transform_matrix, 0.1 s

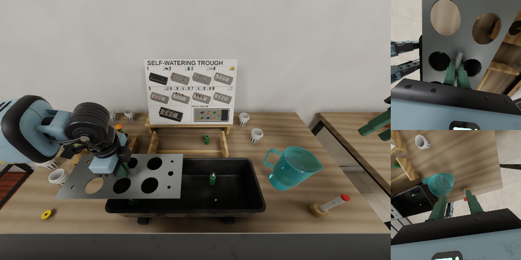R 384 -464 1143, 11 14 -98, -16 -97 -16, 46. L 356 226 993, -1 0 -100, 100 0 -1, 8. Base. Head 0 46. Camera 136 0 1409, 70 0 -72, 0 -100 0
right matrix: 0.981 -0.162 0.109 0.384 -0.176 -0.974 0.143 -0.464 0.083 -0.160 -0.984 1.143; gripper: 0.046
left matrix: -0.005 1.000 -0.006 0.356 1.000 0.005 0.004 0.226 0.004 -0.006 -1.000 0.993; gripper: 0.008
base: 0.000 0.000 0.000
head: -0.001 0.798

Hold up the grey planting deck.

right matrix: 0.969 -0.197 0.151 0.383 -0.225 -0.952 0.206 -0.468 0.103 -0.233 -0.967 1.141
left matrix: -0.005 1.000 -0.006 0.356 1.000 0.005 0.005 0.226 0.005 -0.006 -1.000 0.994; gripper: 0.000
